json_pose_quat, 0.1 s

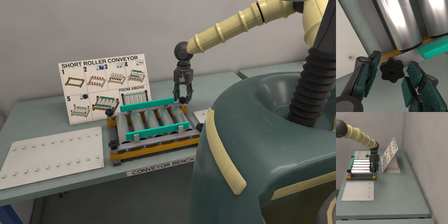R 730 -70 98, 0 0 -100, 67 74 0, 48. Base. Camera -157 282 659, 79 -24 -56, -31 -95 -2
{"arm": {"position": [0.730, -0.070, 0.098], "rotation": [0.001, 0.361, 0.932, 0.001], "gripper": 0.048}, "base": [0.000, 0.000, 0.000]}

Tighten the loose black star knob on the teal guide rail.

{"arm": {"position": [0.730, -0.069, 0.097], "rotation": [0.001, 0.223, 0.975, 0.002], "gripper": 0.008}}
